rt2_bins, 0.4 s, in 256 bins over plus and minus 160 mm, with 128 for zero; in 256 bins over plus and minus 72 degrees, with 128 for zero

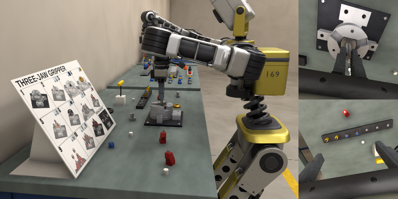R 445 -338 1085, 0 0 -100, 0 100 0, 110. L 345 -13 963, 0 0 -100, 0 100 0, 11. Base. Camera 242 1135 1257, 13 -96 -26, -99 -13 0

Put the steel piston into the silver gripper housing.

0 128 128 128 128 128 128 0 128 128 117 128 128 128 254 128 128 128
